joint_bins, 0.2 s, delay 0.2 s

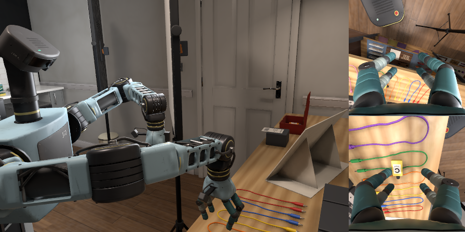R joints 101 14 -108 67 107 -75 -91, 565 -44 924, 4 8 -100, -78 62 2, 57, tips 19 -37 130, 19 36 131, -19 37 131, -19 -37 131. L joints 118 54 -107 124 -73 87 141, 384 176 992, 0 1 -100, 27 96 1, 44, tips 19 30 131, 19 -30 131, -19 -30 131, -19 30 131. Torso joints 657. Base. Camera 445 -698 1392, 0 97 -25, 100 -1 -4

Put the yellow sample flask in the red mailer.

126 126 129 123 129 127 123 132 128 128 128 128 128 128 128 128 128 128 128 128 128 128 128 128 128 128 128 100 128 128 128 128 128 128 128 128 128 128 128 128 128 128 128 128
